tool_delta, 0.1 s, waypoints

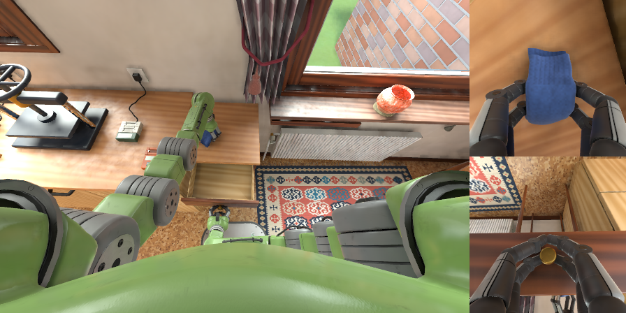R -72 889 145, 1 75 67, -100 0 2, 0, tips 18 -6 145, 18 4 146, -18 13 146, -18 -13 145. L -133 789 529, 0 100 0, -82 0 57, 39, tips 18 35 146, 18 -20 143, -18 -21 143, -18 21 143. Base. Camera 1543, 0 89 45, 100 0 0

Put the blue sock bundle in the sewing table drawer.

R500498500500500501500t500519489i500472482m500472485r500527485 L500500502500501501461t500478495i500522493m500523493r500478493 B500500500
